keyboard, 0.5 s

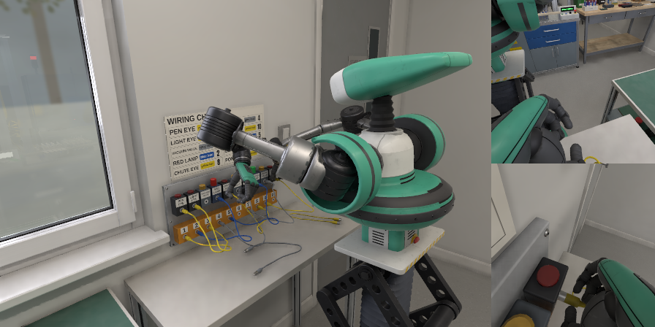R 122 470 1367, -34 92 18, 76 15 63, 10, tips 17 29 106, 17 65 108, 7 43 74, -10 40 63, -21 39 58. L -56 387 929, -45 84 -29, -65 -9 75, 13, tips 18 -27 106, 17 -67 107, 7 -43 74, -10 -40 66, -21 -39 59. Base. Camera 666, -1 27 96, 100 5 0

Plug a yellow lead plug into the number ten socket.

R> a3 r14 w4 ring 0 0 1 little 0 0 1 L> x1
